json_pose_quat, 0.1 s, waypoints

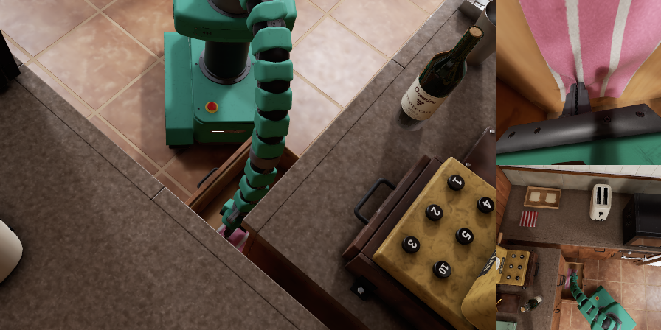R 640 -22 138, 33 -30 -90, 66 75 -1, 2. Camera 1171 -200 1874, -41 14 -90, 8 99 12
{"arm": {"position": [0.640, -0.022, 0.138], "rotation": [0.211, 0.340, 0.913, -0.084], "gripper": 0.002}}

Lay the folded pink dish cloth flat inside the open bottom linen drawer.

{"arm": {"position": [0.641, -0.020, 0.134], "rotation": [0.212, 0.340, 0.912, -0.083], "gripper": 0.000}}
